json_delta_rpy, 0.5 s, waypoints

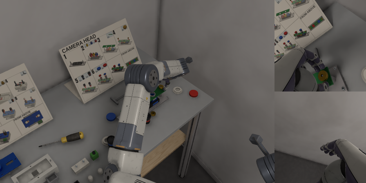R 518 43 275, 0 0 -100, 100 0 0, 96, tips 15 -12 123, 21 106 124, 4 106 125, -13 107 122, -28 104 102. L 409 739 80, 0 0 -100, 49 -87 0, 30, tips 14 -24 124, 23 -69 125, 6 -69 125, -10 -40 66, -21 -39 60. Base. Camera -17 -206 1097, 21 67 -72, 95 -30 0

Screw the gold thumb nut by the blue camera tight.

{"right": {"position": {"x": 0.8, "y": -0.7, "z": -0.7}, "rotation": {"roll": 0.1, "pitch": 0.1, "yaw": 0.0}}, "left": {"position": {"x": 0.7, "y": -0.7, "z": -0.5}, "rotation": {"roll": -0.1, "pitch": 0.3, "yaw": 33.0}, "thumb": {"thumb_x": 0.0, "thumb_y": -0.1, "thumb_z": 0.0}, "index": {"index_x": 0.2, "index_y": -0.4, "index_z": -0.2}, "middle": {"middle_x": 0.0, "middle_y": -0.1, "middle_z": 0.0}, "ring": {"ring_x": 0.0, "ring_y": 0.0, "ring_z": -0.9}, "little": {"little_x": 0.2, "little_y": 0.1, "little_z": 0.2}}, "base": {"forward": -0.1, "left": 0.0, "turn_left": 0.0}}
